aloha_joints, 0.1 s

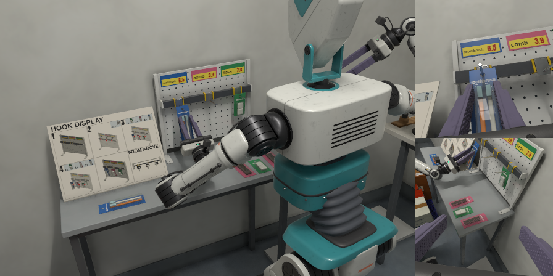R joints -37 70 96 125 -50 96 -15, 288 -336 397, 53 57 -63, 76 -65 4, 128. L joints 36 44 -71 96 -85 -62 -51, 609 203 215, 88 -10 46, -11 -99 0, 34. Torso joints 304. Base. Camera -649 733 804, 80 -40 -45, -47 -88 -6
[0.624, 0.765, -1.239, 1.682, -1.476, -1.080, -0.892, 0.27, -0.647, 1.217, 1.668, 2.173, -0.866, 1.668, -0.263, 1.00, 0.304, 0.000, 0.000, 0.000]

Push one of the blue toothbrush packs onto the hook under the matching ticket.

[0.650, 0.704, -1.246, 1.562, -1.542, -1.094, -0.813, 0.22, -0.646, 1.217, 1.668, 2.173, -0.865, 1.669, -0.263, 1.00, 0.304, 0.000, 0.000, 0.000]
